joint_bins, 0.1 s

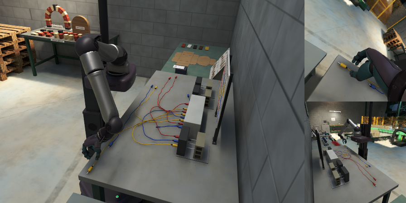R joints 98 67 29 88 111 -70 -23, 55 -470 73, 0 0 -100, -99 15 0, 25, tips 15 27 124, 24 67 125, 6 67 125, -10 40 66, -22 39 59. Torso joints 867. Base. Camera 400 -1215 855, -9 86 -51, 99 13 5

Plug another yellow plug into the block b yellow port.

127 131 127 126 127 129 128 66 128 128 128 128 128 128 128 128 128 128 128 128 128 128 128 128 128 128 128
